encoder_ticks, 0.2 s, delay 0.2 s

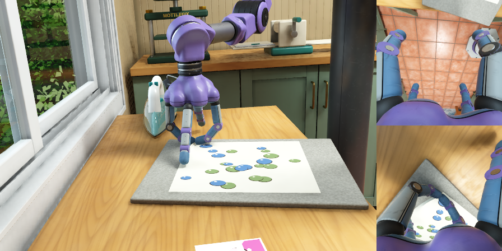R joints 41 4 49 148 110 34, 709 -304 13, 0 0 -100, -31 95 0, 0, tips 0 -6 164, 144 0 160, 0 11 163, -144 0 160. L joints 53 -4 62 64 -155 145, 731 219 245, 0 0 -100, -22 -97 0, 195, tips 0 110 179, 110 0 179, 0 -110 179, -110 0 179. Camera 1520 124 339, -84 -46 -29, -46 89 -6
2520,2093,2604,3727,3298,2436,0,0,-6,164,144,0,160,0,11,163,-144,0,160,2653,2004,2758,2772,282,3702,195,0,110,179,110,0,179,0,-110,179,-110,0,179

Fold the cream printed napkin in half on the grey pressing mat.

2521,2093,2610,3720,3310,2430,0,0,-1,160,129,0,171,0,3,158,-131,0,170,2653,2004,2758,2771,282,3701,195,0,110,179,110,0,179,0,-110,179,-110,0,179
